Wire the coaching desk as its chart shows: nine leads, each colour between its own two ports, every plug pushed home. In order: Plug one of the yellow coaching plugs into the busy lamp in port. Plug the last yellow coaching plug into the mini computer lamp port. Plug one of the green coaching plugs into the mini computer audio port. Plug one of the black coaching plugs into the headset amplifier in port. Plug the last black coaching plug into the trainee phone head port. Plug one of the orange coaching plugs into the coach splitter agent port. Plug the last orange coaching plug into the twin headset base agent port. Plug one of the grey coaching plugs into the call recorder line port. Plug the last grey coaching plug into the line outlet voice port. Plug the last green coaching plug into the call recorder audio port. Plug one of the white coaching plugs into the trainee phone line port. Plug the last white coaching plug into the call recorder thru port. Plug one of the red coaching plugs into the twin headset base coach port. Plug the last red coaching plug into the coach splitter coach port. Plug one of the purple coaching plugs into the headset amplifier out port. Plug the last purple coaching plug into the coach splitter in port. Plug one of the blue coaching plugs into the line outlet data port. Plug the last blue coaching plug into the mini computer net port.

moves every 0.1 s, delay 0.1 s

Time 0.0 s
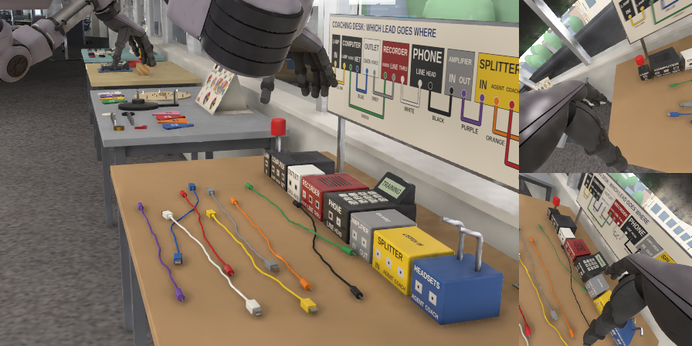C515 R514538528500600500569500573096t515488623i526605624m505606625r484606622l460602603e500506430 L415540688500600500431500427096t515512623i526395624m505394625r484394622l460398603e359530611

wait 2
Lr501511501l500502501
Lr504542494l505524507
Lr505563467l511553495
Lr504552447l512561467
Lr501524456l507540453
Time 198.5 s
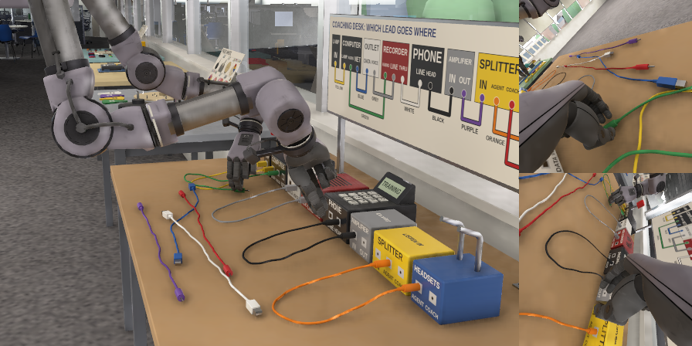C515 R528591529543590489500512599029t515525624i522569625m505569625r489540566l473538560e431549505 L486618661501600503528497596015t515468623i522438625m505438625r489460565l473462559e430540649

L500504500
hold
Lm500499500
hold
Li500500501
L500501500
Lt500499500m500501500
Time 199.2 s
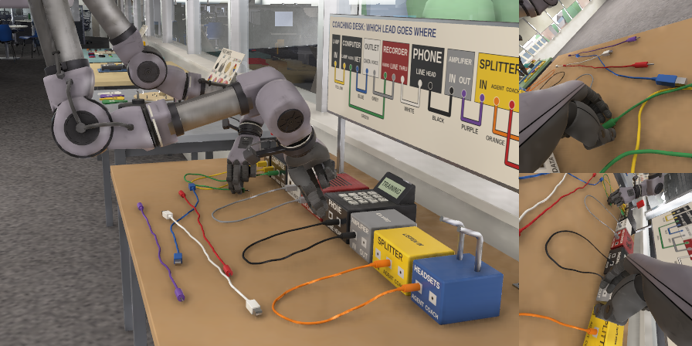C515 R528591529543590489500512599029t515525624i522569625m505569625r489540566l473538560e431549505 L486619661501600503528497596019t515470624i522437625m505436625r489460566l473462559e431540649

L500501500t500495500i500503500m500504500
Li499506500
Lt500496500m500504500
Lt500496500i499507499m500505500
Lt500498500i499507499
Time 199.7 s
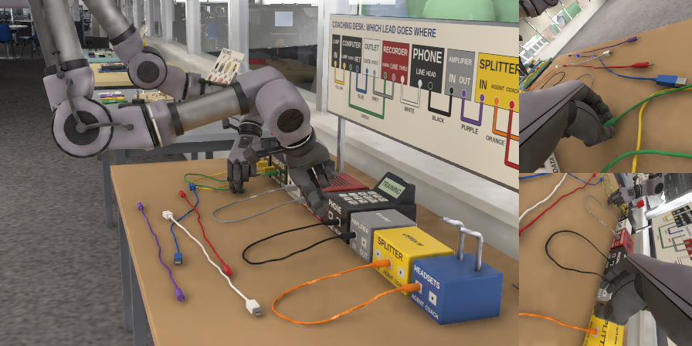C515 R528591529543590489500512599029t515525624i522569625m505569625r489540566l473538560e431549505 L486619661501600503528497596011t515466624i522440626m505440625r489460566l473462559e431540649

Lt500497499i500503499m500501499
Lt501488496i500506498m500504498r500500498l500500498
Lt502479492i499510496m500507496r500500497
Lt503477491i499512496m500509496l500500497
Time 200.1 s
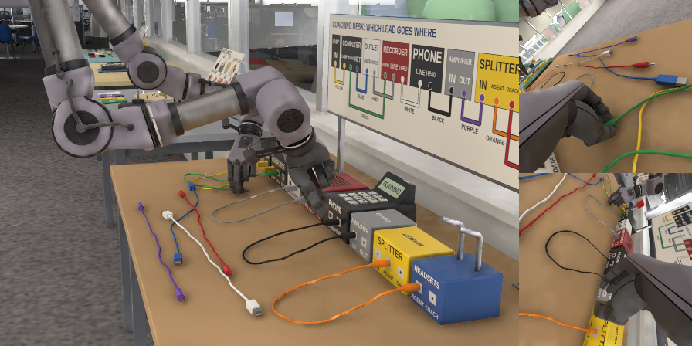C515 R528591529543590489500512599029t515525624i522569625m505569625r489540566l473538560e431549505 L486619661501600503528497596009t515466624i521442626m505442625r489460566l473462559e431540649

Li499513495m500510495r500500497
Lr500500497l500500498
Ll500500498
Lr500500497l500500498
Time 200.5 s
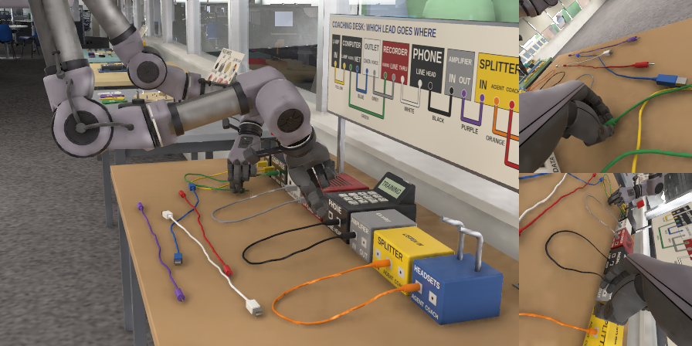C515 R528591529543590489500512599029t515525624i522569625m505569625r489540566l473538560e431549505 L486619661501600503528497596006t515464624i521442626m505442625r489459562l473462556e431540649

hold
L499500501r500499497l500499498
L499496501
L498489501
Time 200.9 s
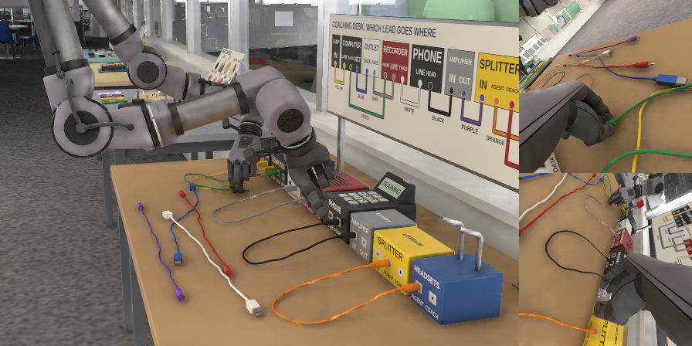C515 R528591529543590489500512599029t515525624i522569625m505569625r489540566l473538560e431549505 L486619661501600503528497596006t515464624i521442626m505442625r488459559l473462554e431540649

L498478500500499500500r500499498l500499498
L498469496500497499500
L502465483498492498500
L506466469496487497500
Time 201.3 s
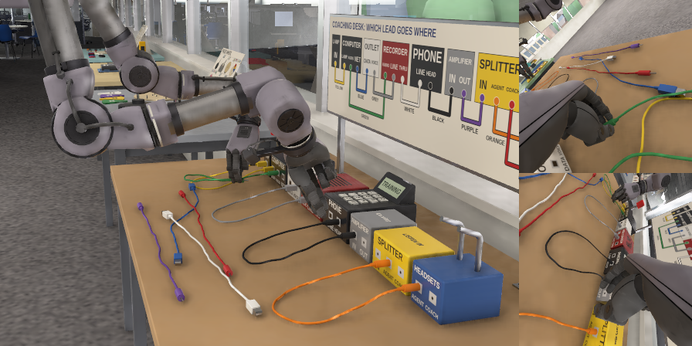C515 R528590529543590489500512599029t515525624i522569625m505569625r489540566l473538560e431549505 L486610661502600504526496596006t515464624i521442626m505442625r488458556l472461552e425543649

L510473459494484498500
L512481455492483499500
L514487454490483500500
L514491456489484500500
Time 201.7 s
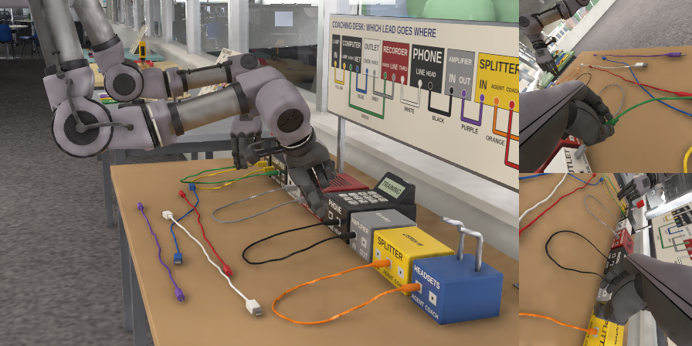C515 R528591529543590489500512599029t515525624i522569625m505569625r489540566l473538560e431549505 L490598645505600497505502600006t515464624i521442626m505442625r488458556l472461551e417547643

L513494460490485500500
L511496465491488501500
L508498474493491501500
L505500483495494501500
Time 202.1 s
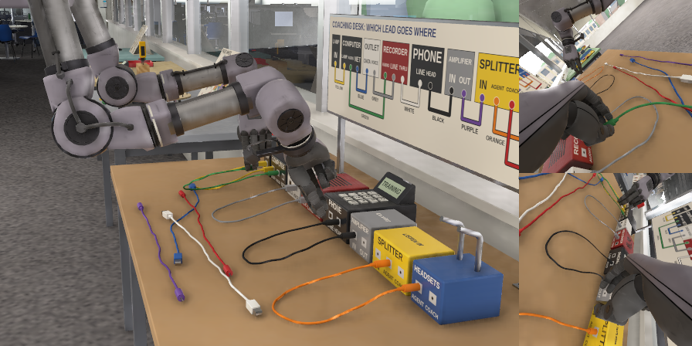C515 R528591529543590489500512599029t515525624i522569625m505569625r489540566l473538560e431549505 L495595627506599484483516597006t515464624i521442626m505442625r488458556l472461551e416549635

L503500490496496500500
L503500492497497500500
L502500496498498500500
hold
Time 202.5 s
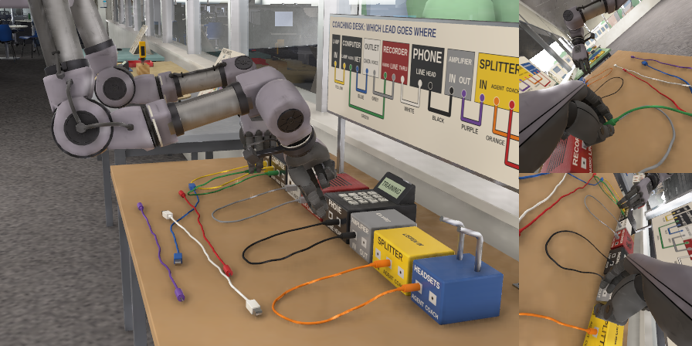C515 R528591529543590489500512599029t515525624i522569625m505569625r489540566l473538560e431549505 L497595621506598479476522595006t515464624i521442626m505442625r488458556l472461551e415549632

hold
L500500500
hold
B504500500
B516500500
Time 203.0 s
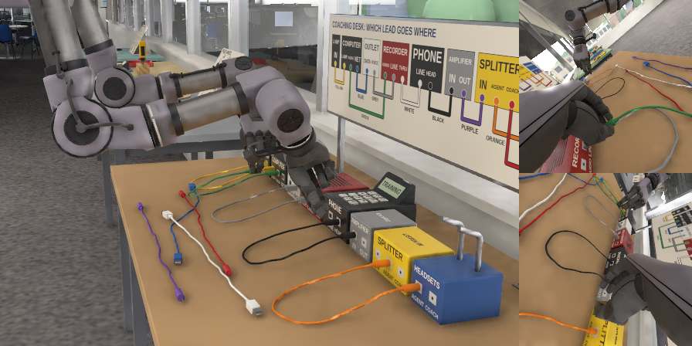C515 R528591529543590489500512599029t515525624i522569625m505569625r489540566l473538560e431549505 L497595621506597478475523594006t515464624i521442626m505442625r488458556l472461551e415549632

B528499499
L504498501 B533498499
B525499499
hold
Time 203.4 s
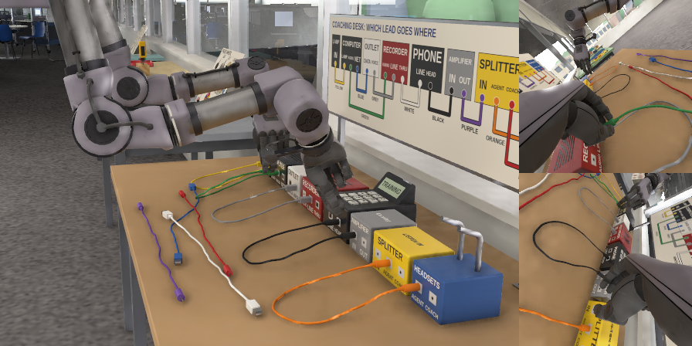C515 R538590530543590489500512599029t515525624i522569625m505569625r489540566l473538560e440549507 L507595622507597478476523594006t515464624i521442626m505442625r488458556l472461551e425549633

hold
hold
hold
hold
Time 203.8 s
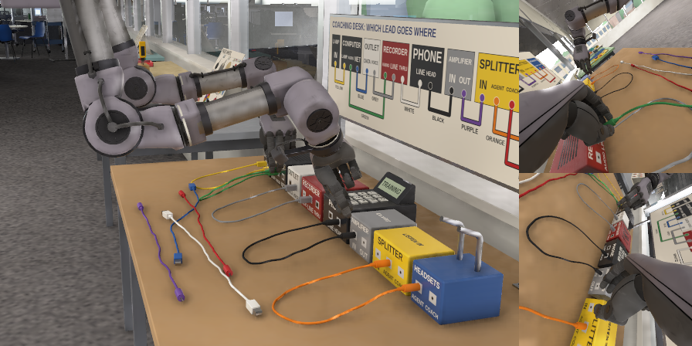C515 R540591530543590489500512599029t515525624i522569625m505569625r489540566l473538560e443549507 L509595623506597478476523594006t515464624i521442626m505442625r488458556l472461551e427549634

hold
hold
hold
hold
hold
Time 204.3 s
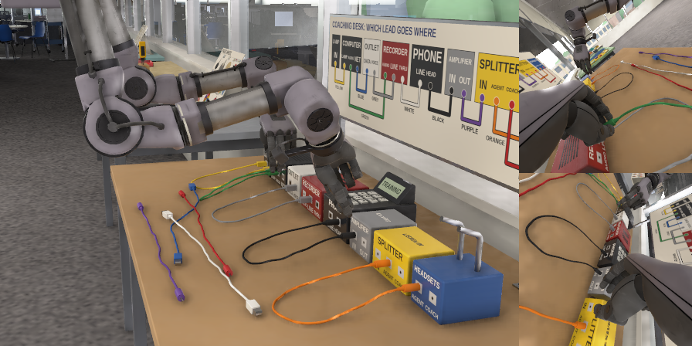C515 R540590530543590489500512599029t515525624i522569625m505569625r489540566l473538560e443549507 L509595623506597478476523594006t515464624i521442626m505442625r488458556l472461551e427549634

hold
L500504500500500499500
L500509500500499498500
L501516501500498497500
L503523501501498496500
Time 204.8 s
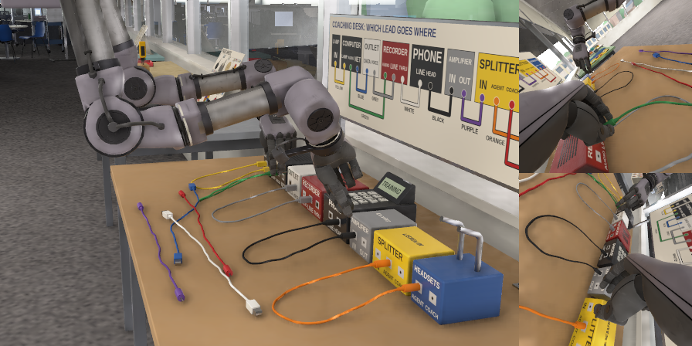C515 R540591530543590489500512599029t515525624i522569625m505569625r489540566l473538560e443549507 L509598623508597478475523594006t515464624i521442626m505442625r488458556l472461551e427549634

L507528502501498496500
L511529503501498497500
L515522505501498498500
L516512505
